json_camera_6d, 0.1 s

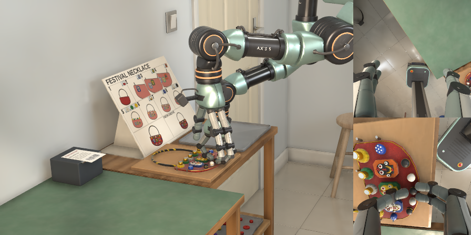R 122 140 1860, -5 94 34, 89 19 -42, 11, tips 0 -15 129, 12 13 130, -12 14 131. L 79 60 1362, 4 96 29, -41 -25 88, 126, tips 0 75 145, 12 -74 147, -12 -74 147. Base. Camera 699, -4 -96 -29
{"right": {"position": [0.122, 0.140, 1.860], "rotation": [0.458, -0.279, 0.844, 0.888, 0.194, -0.417], "gripper": 0.011, "thumb": [0.000, -0.015, 0.129], "index": [0.012, 0.013, 0.130], "middle": [-0.012, 0.014, 0.131]}, "left": {"position": [0.079, 0.060, 1.362], "rotation": [-0.911, 0.158, -0.381, -0.410, -0.247, 0.878], "gripper": 0.126, "thumb": [0.000, 0.075, 0.145], "index": [0.012, -0.074, 0.147], "middle": [-0.012, -0.074, 0.147]}, "base": [0.000, 0.000, 0.000]}

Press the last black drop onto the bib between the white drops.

{"right": {"position": [0.123, 0.130, 1.856], "rotation": [0.458, -0.278, 0.845, 0.889, 0.175, -0.424], "gripper": 0.012, "thumb": [0.000, -0.015, 0.129], "index": [0.012, 0.014, 0.130], "middle": [-0.012, 0.014, 0.131]}, "left": {"position": [0.079, 0.060, 1.362], "rotation": [-0.911, 0.158, -0.380, -0.410, -0.247, 0.878], "gripper": 0.126, "thumb": [0.000, 0.075, 0.145], "index": [0.012, -0.074, 0.147], "middle": [-0.012, -0.074, 0.147]}, "base": [0.000, 0.000, 0.000]}
